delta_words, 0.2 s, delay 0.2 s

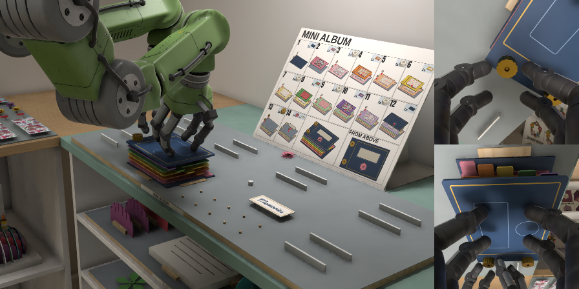R -76 394 1175, -21 93 30, -82 0 -57, 36, tips 19 -26 146, 18 26 147, -18 26 147, -18 -26 147. L -127 395 1293, -7 100 3, -38 0 -93, 31, tips 19 23 147, 18 -24 147, -18 -23 146, -18 24 146. Base. Camera 1277, 0 32 95, 100 -1 0

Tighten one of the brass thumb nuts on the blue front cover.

R down 2 tipaway 0 open 1t499501501i500502501m500500500r500500500 L right 1 near 15 ccw 50 open 1t500500500i500500500m500500500r500500501 B500500500
